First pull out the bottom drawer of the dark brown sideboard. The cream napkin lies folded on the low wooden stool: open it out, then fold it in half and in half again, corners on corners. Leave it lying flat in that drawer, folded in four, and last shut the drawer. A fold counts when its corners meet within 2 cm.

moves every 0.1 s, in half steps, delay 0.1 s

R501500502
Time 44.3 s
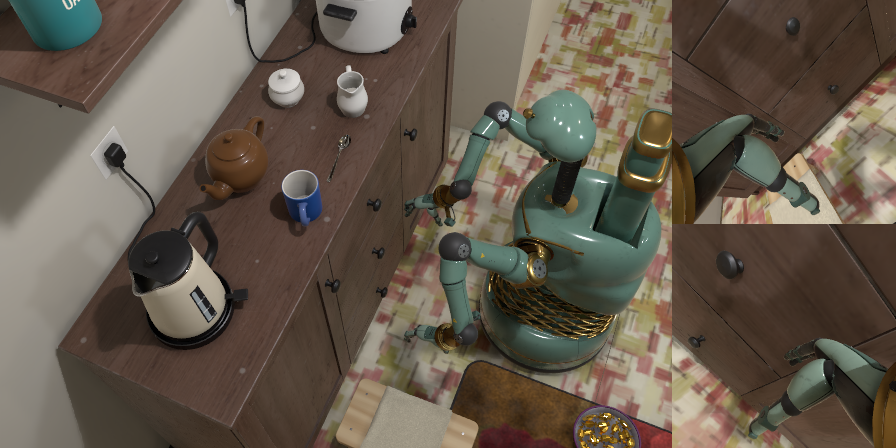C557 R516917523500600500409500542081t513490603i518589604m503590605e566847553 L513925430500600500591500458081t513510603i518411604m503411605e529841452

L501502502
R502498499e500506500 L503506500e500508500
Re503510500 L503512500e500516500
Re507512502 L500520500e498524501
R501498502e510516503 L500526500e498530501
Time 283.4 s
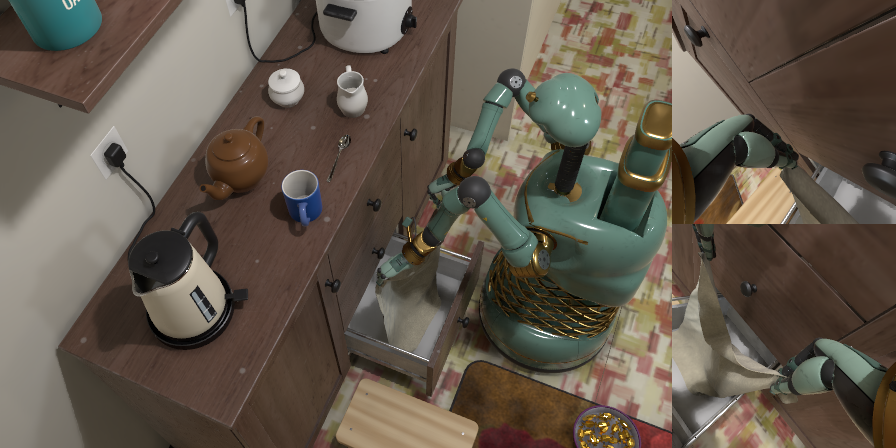C557 R528904525508598483403512523000t512534606i517541605m502539606e575831566 L486905470467594507572520566000t512464606i519461604m503458607e541822476

R502462522499504506500 L537464509509476488500
R501468517499502506500 L533470507506480488500
R500474513499502506500 L527478505504484489500
R500482510 L520486502502488493500
R501488507500502503500 L514490502502492496500
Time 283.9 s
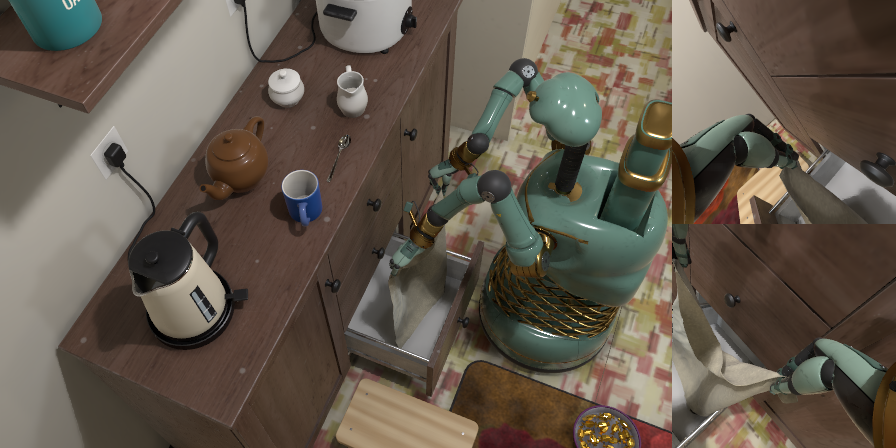C557 R528895530503598481404507525000t512534606i517541605m502539606e582828571 L494897472474596507560510580000t512464606i519461604m503458607e551815474

hold
R501498502 L503498500502498499500
hold
hold
hold
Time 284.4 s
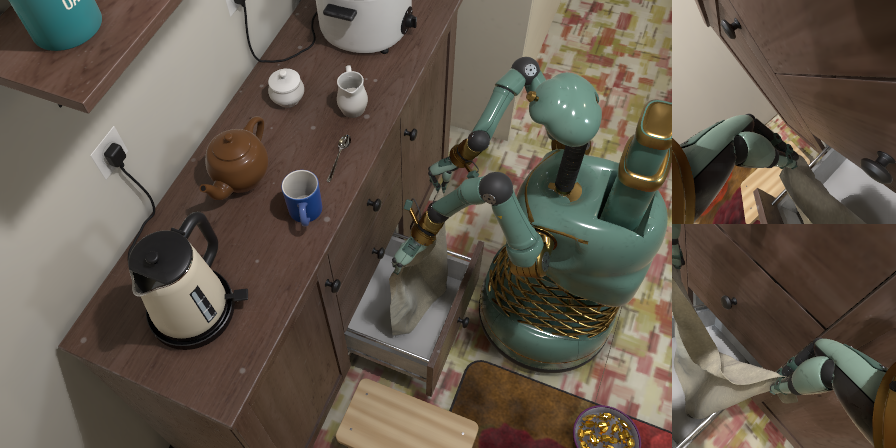C557 R528894530502598481404507526000t512534606i517541605m502539606e584827572 L496896472476597507557508582000t512464606i519461604m503458607e552814472

hold
hold
hold
hold
hold
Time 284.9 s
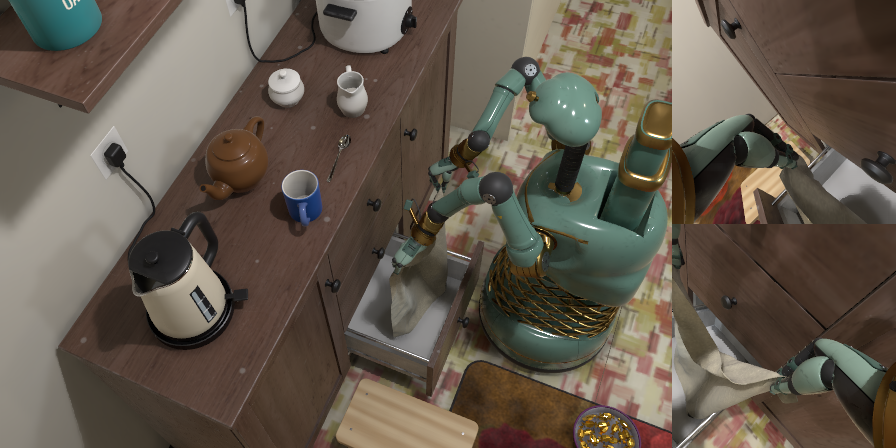C557 R528894530502598481404507526000t512534606i517541605m502539606e584827572 L496896472476597507557508582000t512464606i519461604m503458607e552814472

hold
hold
hold
hold
hold
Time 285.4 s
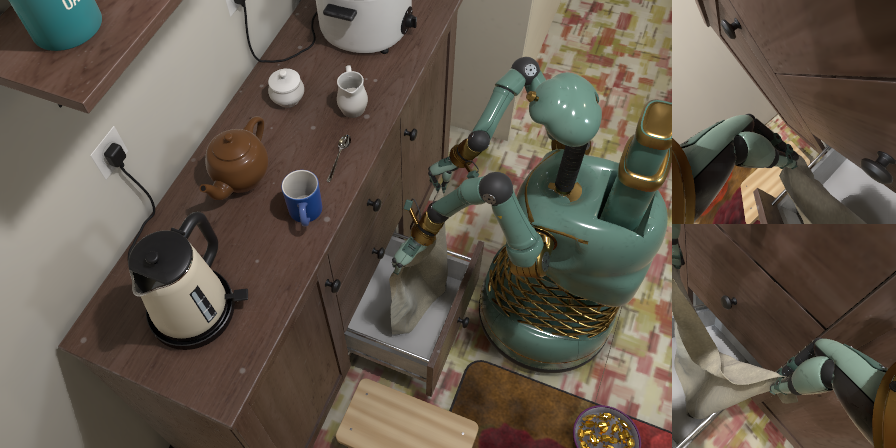C557 R528894530502598481404507526000t512534606i517541605m502539606e584827572 L496896472476597507557508582000t512464606i519461604m503458607e552814472

hold
hold
hold
hold
hold
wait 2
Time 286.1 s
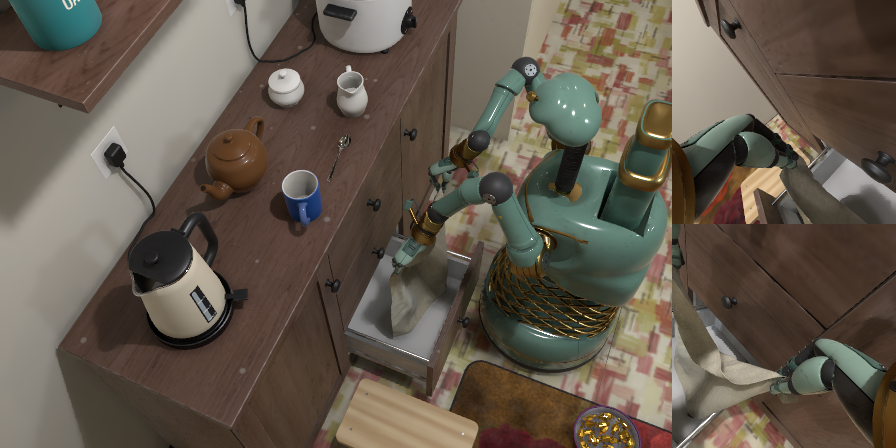C557 R528894530502598481404507526000t512534606i517541605m502539606e584827572 L496896472476597507557508582000t512464606i519461604m503458607e552814472

hold
hold
hold
hold
hold
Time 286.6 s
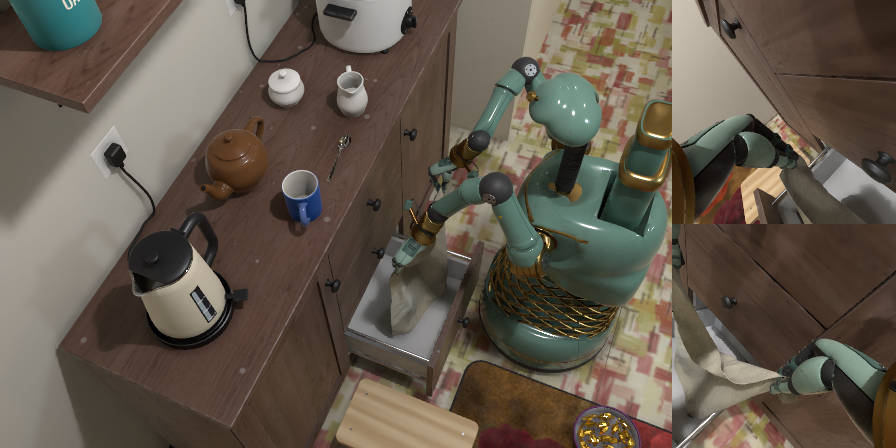C557 R528894530502598481404507526000t512534606i517541605m502539606e584827572 L496896472476597507557508582000t512464606i519461604m503458607e552814472

hold
hold
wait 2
R502492493499500498500 L509490498501494494500
R504482486499500496500 L516478495501488489500
R508472481499500493500 L525468493504484482500
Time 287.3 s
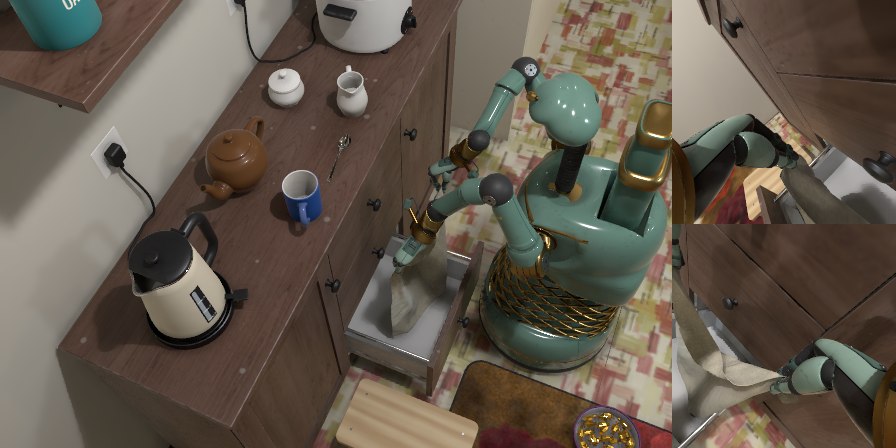C557 R528893530503598481404508526000t512534606i517541605m502539606e584827571 L497895472478597507555507583000t512464606i519461604m503458607e552814471

R509464475498500491500 L531464494504482476500
R510464474497500490500 L537466492505480473500
R510464474497500490500 L538470490505478473500
R516468472496500488500 L540482486507478474500
R522474473496500485500 L541494481511478476500
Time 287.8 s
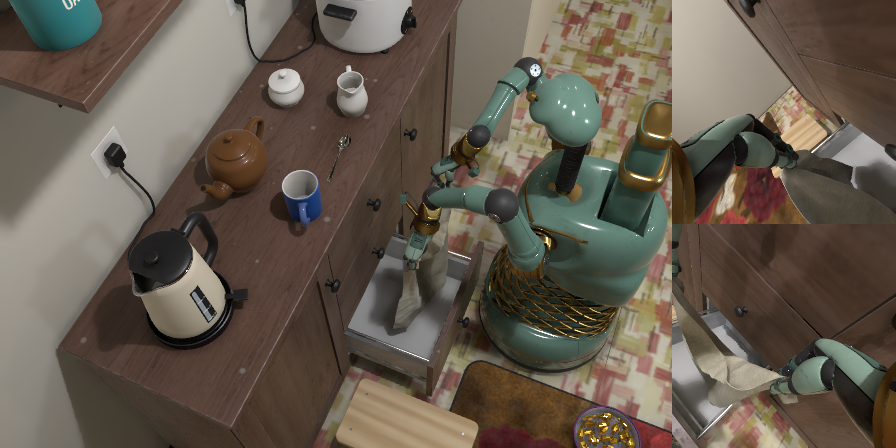C557 R531883523511597479405517526000t512534606i517541605m502539606e584824568 L506886470499600509539492592000t512464606i519461604m503458607e553811459

R530488476496500485500 L541502478511478476500e498502471
R535500480496500485500 L542506479511478476500e495504474
R533506484496498485500 L538506483510482480500e488506466
R527506489496500488500 L529506485508486484500e483510462
R519506492497500492500 L520506490504490489500e485512471
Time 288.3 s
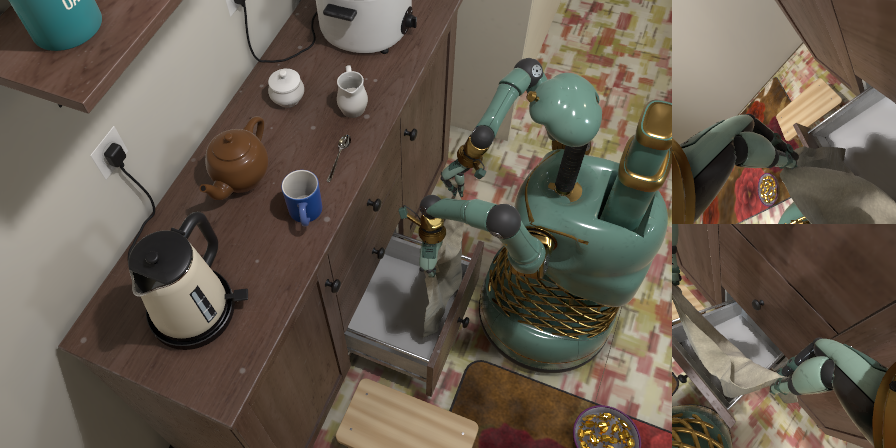C557 R539881517524594476408530525000t512534606i517541605m502539606e584823566 L517887465517596521517476596000t512464605i519461604m503458607e553811449

R513504494499500496500 L515502493502492493500e490510480
hold
R503500500499500498500 L503500500499500498500
hold
hold
